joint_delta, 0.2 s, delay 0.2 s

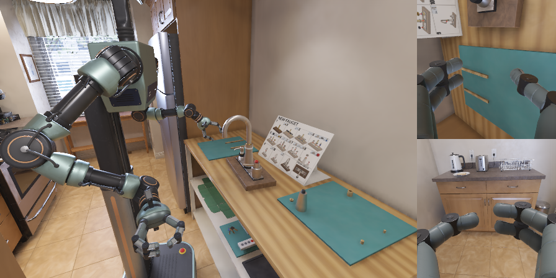R joints -53 35 113 114 83 32, 211 -582 1100, 36 -93 -7, -93 -36 0, 16, tips 0 -17 130, 12 16 130, -12 16 130. L joints -26 21 124 8 -55 20, 433 303 1038, 67 2 -74, -74 -8 -67, 60, tips 0 39 145, 12 -38 146, -12 -38 146. Torso joints 941. Base. Camera 303 -924 1498, 6 93 -37, 100 -8 -5

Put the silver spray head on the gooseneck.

R500500500500500500501t500499501i500501500m500500500 L497502501501503503501t500500500i500500500m500500500 B487494544
